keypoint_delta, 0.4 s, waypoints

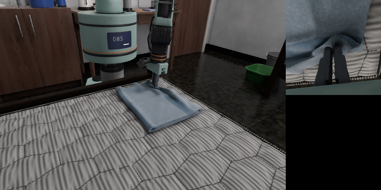R 57 362 691, -7 100 -4, -54 0 84, 4. Camera 914, 1 50 87, 100 -2 0

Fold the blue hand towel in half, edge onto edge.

R493503496521501501510502520
